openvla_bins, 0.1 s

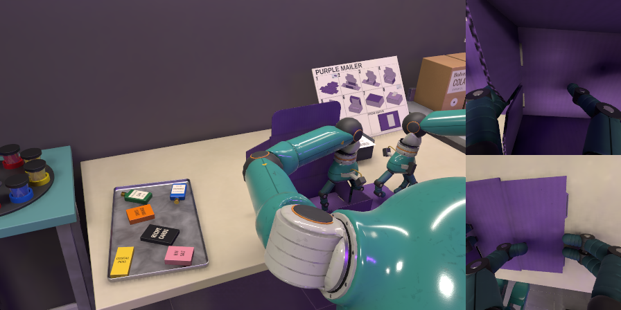R 477 126 1234, -16 90 41, 92 -2 40, 49, tips 0 -31 130, 12 34 131, -12 35 132. L 310 141 1185, 2 87 49, -92 20 -33, 75, tips 0 48 145, 12 -45 147, -12 -45 147. Base. Camera 713, -1 -88 -48

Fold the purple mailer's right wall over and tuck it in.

128 127 127 128 128 128 68 128 128 128 128 126 128 128 127 128 128 128 128 128 128 128 158 128 128 128 128 128 128 128 128 128 128 128 128
